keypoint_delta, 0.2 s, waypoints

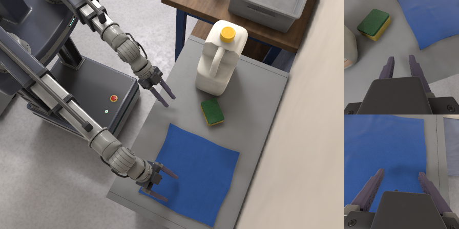R -4 1004 77, 57 78 -26, -42 0 -91, 72. L -6 984 395, 56 69 -45, -63 0 -78, 30. Camera 1042, 1 95 33, 100 -1 0

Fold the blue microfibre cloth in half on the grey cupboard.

R550500456481501464517502541 L577500401500501501499501501
